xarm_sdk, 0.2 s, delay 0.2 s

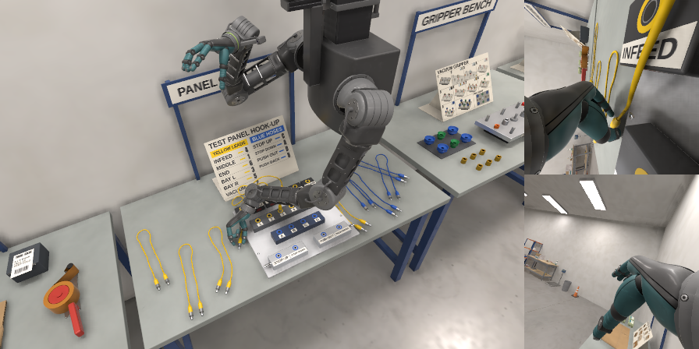R 440 58 737, 47 60 -65, 63 28 72, 96, tips 15 -12 123, 21 106 124, 4 106 125, -13 107 122. L 463 98 13, 10 66 -74, -99 15 0, 14, tips 15 -26 124, 15 -68 125, 6 -43 74, -10 -40 66. Base. Camera 481 895 1109, -14 -72 -68, -96 27 -9
right.set_servo_cartesian([439.5, 57.9, 736.5, 131.8, -14.0, 129.4])
right.set_gripper_position(850)
right.move_thumb(15.0, -12.0, 123.1)
right.move_index(21.1, 105.7, 124.2)
right.move_middle(4.0, 106.2, 125.3)
right.move_ring(-12.5, 106.7, 121.6)
left.set_servo_cartesian([463.3, 97.7, 13.2, 179.8, 42.2, -98.6])
left.set_gripper_position(127)
left.move_thumb(14.7, -26.1, 124.4)
left.move_index(15.3, -67.5, 125.3)
left.move_middle(6.3, -43.2, 74.2)
left.move_ring(-10.4, -40.0, 66.1)
base.move(0.0, 0.0, 0.0)

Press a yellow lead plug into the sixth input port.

right.set_servo_cartesian([439.4, 57.9, 736.4, 131.8, -14.0, 129.4])
left.set_servo_cartesian([459.5, 95.0, 13.6, 179.9, 42.1, -107.4])
left.set_gripper_position(126)
left.move_thumb(15.8, -26.8, 124.6)
left.move_index(15.3, -67.2, 125.2)
left.move_middle(6.2, -43.3, 74.4)
left.move_ring(-10.4, -40.0, 66.2)
base.move(-0.1, 0.0, 0.0)
